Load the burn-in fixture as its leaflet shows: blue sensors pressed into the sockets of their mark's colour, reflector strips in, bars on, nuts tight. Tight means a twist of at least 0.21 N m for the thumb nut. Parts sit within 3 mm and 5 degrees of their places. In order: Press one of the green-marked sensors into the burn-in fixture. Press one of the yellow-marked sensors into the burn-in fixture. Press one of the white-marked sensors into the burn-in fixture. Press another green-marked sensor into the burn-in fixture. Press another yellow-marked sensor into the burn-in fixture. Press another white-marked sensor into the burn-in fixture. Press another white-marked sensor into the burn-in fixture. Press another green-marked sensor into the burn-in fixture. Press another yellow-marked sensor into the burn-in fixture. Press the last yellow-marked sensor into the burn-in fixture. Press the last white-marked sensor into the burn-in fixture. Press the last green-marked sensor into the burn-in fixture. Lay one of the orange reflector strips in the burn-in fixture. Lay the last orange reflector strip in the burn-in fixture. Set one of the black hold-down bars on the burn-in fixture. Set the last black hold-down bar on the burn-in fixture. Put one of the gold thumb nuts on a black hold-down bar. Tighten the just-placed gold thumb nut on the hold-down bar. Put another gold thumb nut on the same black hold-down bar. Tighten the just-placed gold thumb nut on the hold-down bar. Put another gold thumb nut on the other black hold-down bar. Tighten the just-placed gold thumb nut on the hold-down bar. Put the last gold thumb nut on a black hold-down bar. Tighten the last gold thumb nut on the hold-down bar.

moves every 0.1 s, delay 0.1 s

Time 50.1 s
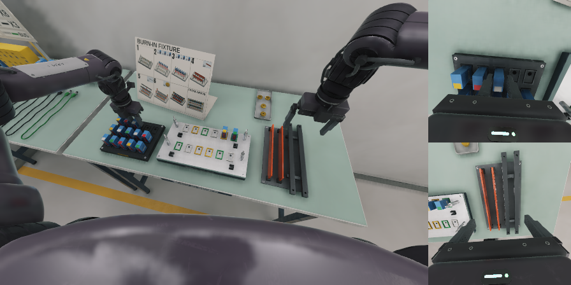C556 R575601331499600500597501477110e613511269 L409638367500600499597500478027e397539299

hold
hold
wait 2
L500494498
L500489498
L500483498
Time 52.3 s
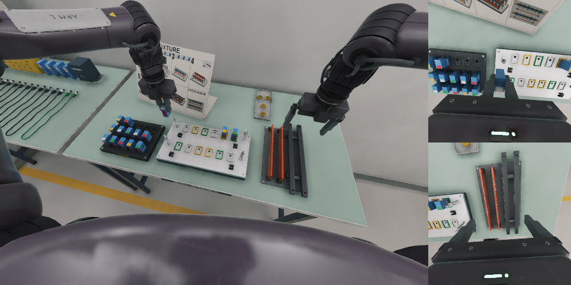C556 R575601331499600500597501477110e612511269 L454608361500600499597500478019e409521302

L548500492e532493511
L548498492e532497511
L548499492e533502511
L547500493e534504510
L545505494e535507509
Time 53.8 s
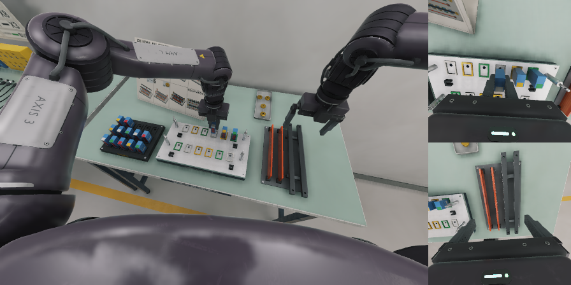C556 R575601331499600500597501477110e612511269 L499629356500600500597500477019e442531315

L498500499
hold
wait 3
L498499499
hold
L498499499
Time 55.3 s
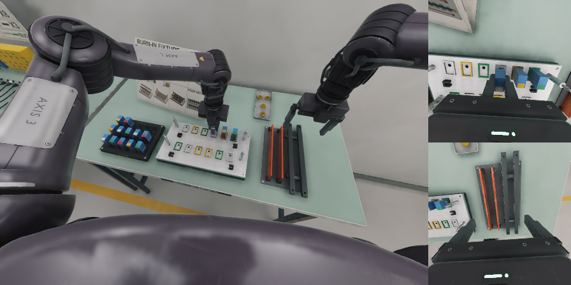C556 R575601331499600500597501477110e612511269 L499630355500600500597500477019e442532315

L500502498
hold
hold
hold
L499501499
L499502499
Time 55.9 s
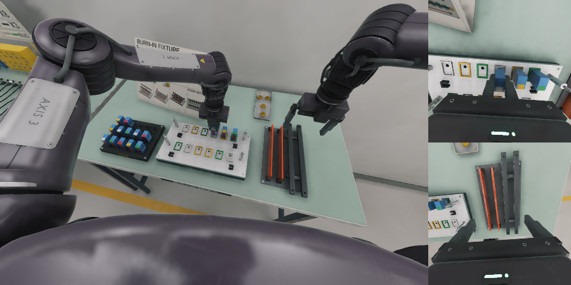C556 R575601331499600500597501477110e612511269 L500632355500600500597500477019e442533315

L499503499
L498503498
L498503498
hold
hold
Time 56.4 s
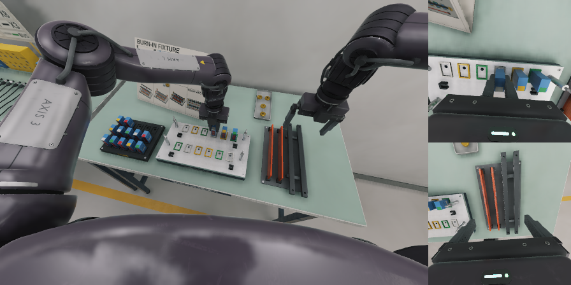C556 R575601331499600500597501477110e612511269 L500633356501600501597499477019e442534315

L498502498
hold
L498502498
L498503499
hold
L499502498
L499503497
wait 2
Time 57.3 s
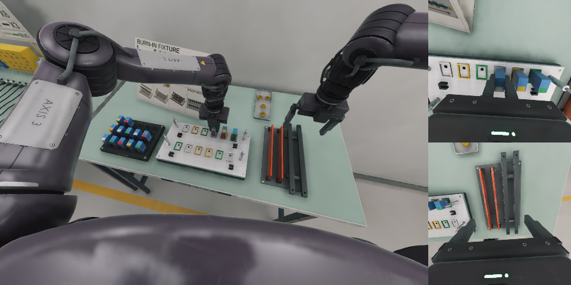C556 R575601331499600500597501477110e612511269 L500633356500600501597500477019e443534316

L498503498
hold
L498504498500500500500
L498505498
L498506499
L498507499500500500500
L498507499
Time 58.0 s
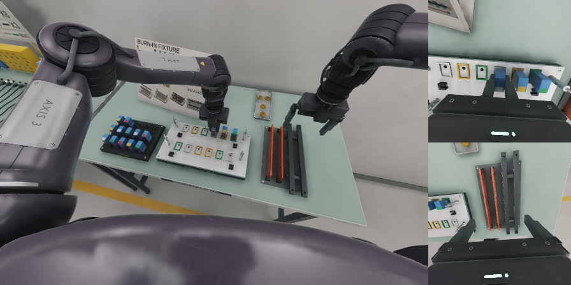C556 R575601332499600500597501477110e612511270 L500634356501600501597500477019e442535316

L498507499
L498508499
L498509499
L498510498
L498511498499500501500
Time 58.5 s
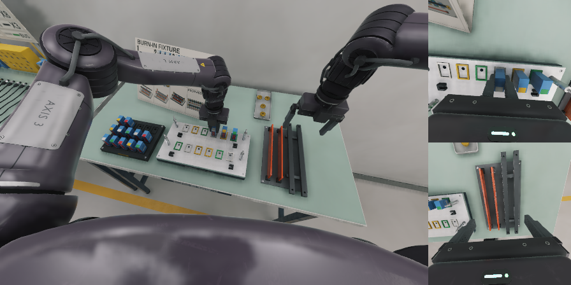C556 R575601332499600500597501477110e612512270 L500634356501600501597500477019e443535316

hold
hold
L497511497499500501500
L499500500500500500500
hold
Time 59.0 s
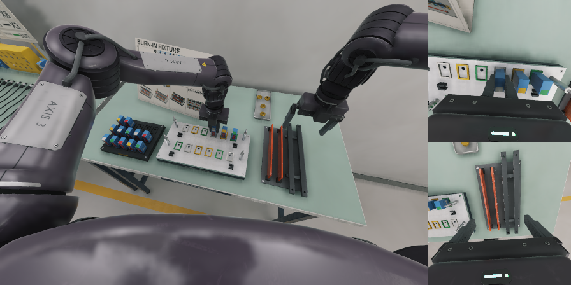C556 R575602332499600500597501477110e612512271 L500634356500600500597500477019e444535316

hold
hold
hold
L499499499
L499498499
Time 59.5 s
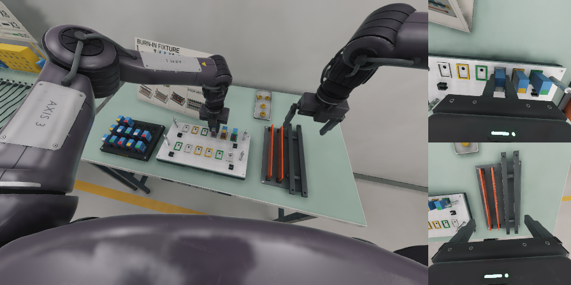C556 R575601331499600500597501477110e612511269 L500634356500600500597500477019e444535316

L499497499
hold
hold
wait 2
L499499498
hold
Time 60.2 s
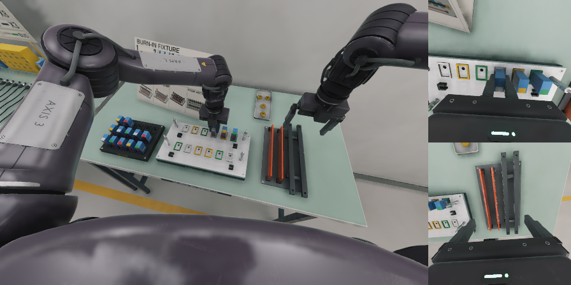C556 R575601331499600500597501477110e612511269 L500634355500600500597500477019e443535315

hold
hold
L499499499
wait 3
L499499499500500500515
L499499499500500500512
hold
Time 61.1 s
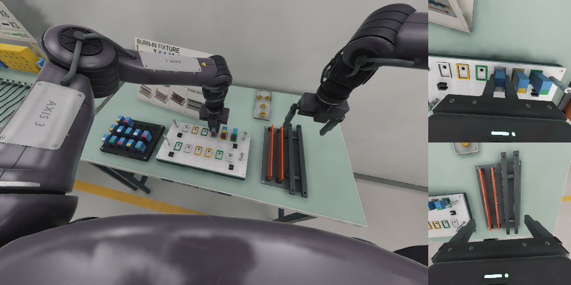C556 R575601331499600500597501477110e612511269 L500634355500600500597500477019e443535315

hold
hold
hold
hold
hold
L499495499
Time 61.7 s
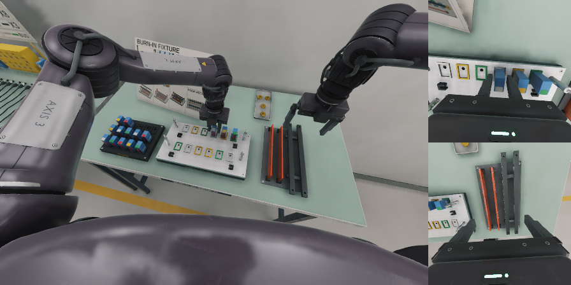C556 R575601331499600500597501477110e612511269 L500634356500600500597500477031e443535315

L499490500
L499483499
L499477498
L497471498
L491469498
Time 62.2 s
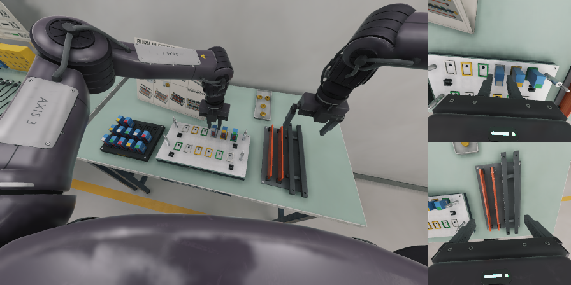C556 R575601331499600500597501477110e612511269 L500627356500600500597500477031e442532315

L478470498
L464475498e471483492
L455486498e466488491
L451496498e464496491
L450500499e465499490
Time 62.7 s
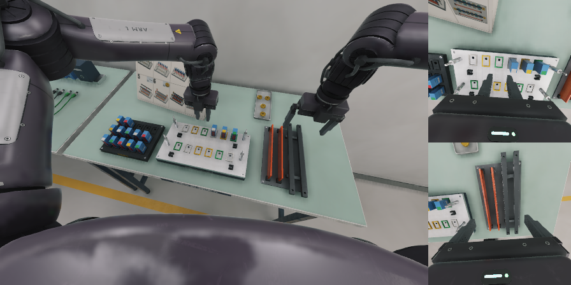C556 R575601331499600500597501477110e612511269 L486614355500600500597500477031e429523311

L450500501500500500500e467499488
L451499500e468500487
L451498498e470500486
L451498497e472501484
L450499497e474502483
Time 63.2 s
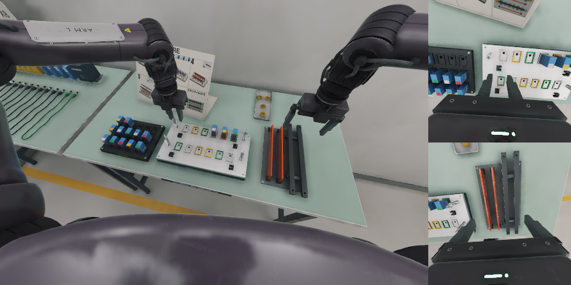C556 R575602331499600500597501477110e612512269 L459614355500600500597500477031e409523303

L451499498e476502484
L452500498e479503485
L452500498e480503484
L451500497e481504484
L452501498e484504486
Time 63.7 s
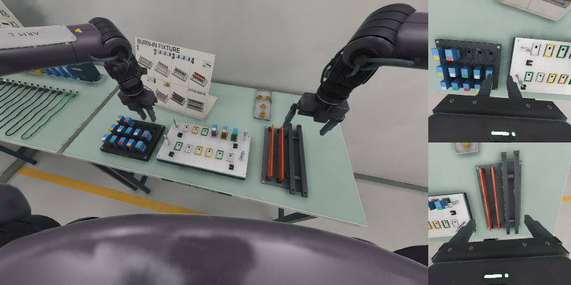C556 R575601331499600500597501477110e613511269 L429613354501600500597500477031e392524290

L455504499e488506489
L461511498e491508493
L469517498e494509497
L480521498
L489522498
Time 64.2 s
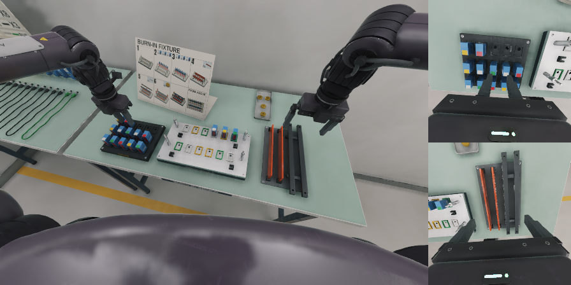C556 R575602331499600500597501477110e613512269 L409619354501600500597499477031e387528286

L495520499e499514504
L498515499
L499510499
L501506499
hold
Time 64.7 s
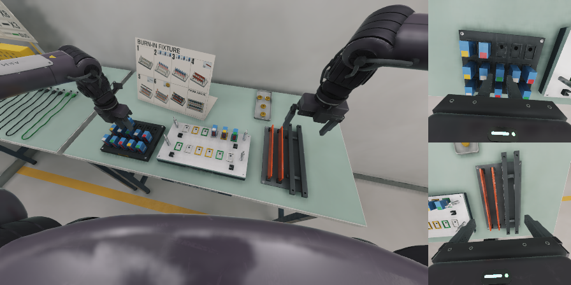C556 R575602331499600500597501477110e613512269 L405629354500600500597500477031e386533286

hold
hold
L500499499
hold
L501499499
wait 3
L500502499
L500505499
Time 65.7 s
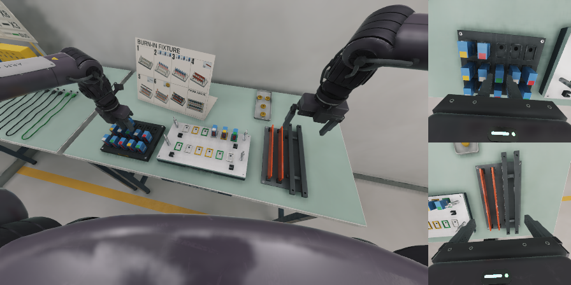C556 R575602331499600500597501477110e613512269 L406630354500600500597500477031e386533287

L501510499e501511504
L502514499
L500513499
L500510500500499500500
L501506499
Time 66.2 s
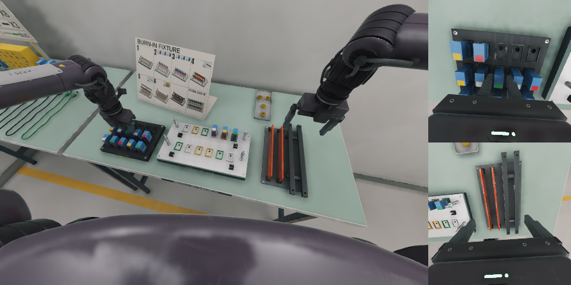C556 R575602331499600500597501477110e613511269 L406636354500600500597500477031e386537288

L501503498
hold
L500500498
L500499498500500500469
hold
